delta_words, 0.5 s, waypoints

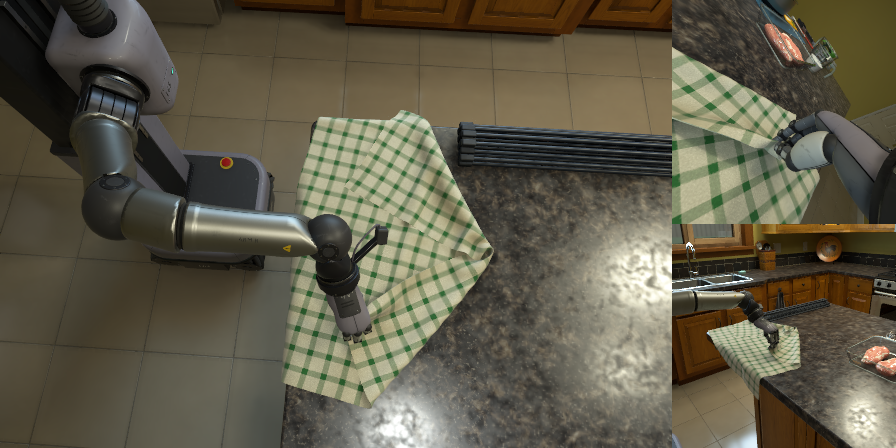R 34 804 104, 4 100 -2, 29 -3 -96, 0, tips 13 43 99, 19 49 105, 2 48 105, -10 43 102. Camera 1767, 0 95 33, 100 0 0

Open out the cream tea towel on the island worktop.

R right 1 up 3 near 1 tipaway 0t505525483i497475487m501489495r500499500
